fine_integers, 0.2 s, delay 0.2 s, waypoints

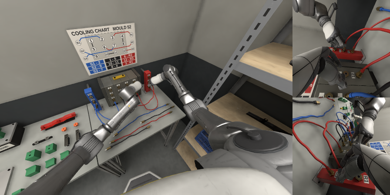R 789 -299 136, 63 10 -77, -16 99 0, 0, tips 18 40 122, 20 62 124, 7 49 69, -11 46 61. L 765 -144 158, 74 5 -67, -29 92 -25, 11, tips 17 -31 122, 18 -71 123, 7 -47 80, -11 -44 71. Base. Camera 132 -28 713, 65 -22 -73, -32 -95 0
78899,-29877,13644,-1918,24429,686,0,1795,4016,12217,1967,6169,12352,695,4858,6867,-1081,4588,6122,76472,-14437,15838,-4787,22630,-1424,1108,1651,-3128,12218,1815,-7050,12343,685,-4663,7989,-1059,-4382,7110,0,0,0

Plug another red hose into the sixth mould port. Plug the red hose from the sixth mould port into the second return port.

79446,-29702,13630,-2008,24383,752,0,1896,5226,11830,2085,5067,11856,693,4834,6911,-1080,4660,6133,76450,-14394,15764,-4788,22634,-1427,1098,1637,-3145,12218,1816,-7015,12332,681,-4689,7978,-1058,-4382,7120,15,1,6
